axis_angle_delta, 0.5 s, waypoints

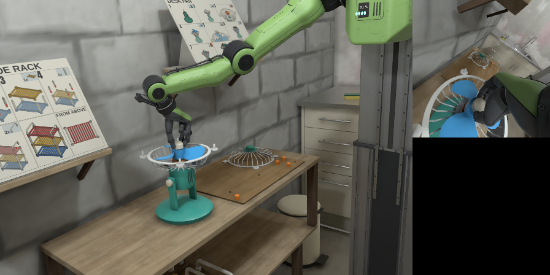R 478 -476 254, 8 -1 -100, -99 -14 -8, 26, tips 15 26 124, 24 68 125, 6 68 125, -10 42 56. Base. Camera 1194 503 613, -63 -73 -27, -74 67 -7

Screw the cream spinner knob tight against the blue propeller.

position: 0.0 0.0 0.1; rotation: 0.24 -0.07 0.97 6.5; gripper: 3.1; thumb: 0.0 -0.3 0.0; index: 0.0 0.3 0.0; middle: 0.0 0.3 0.0
base: 0.0 0.0 0.0
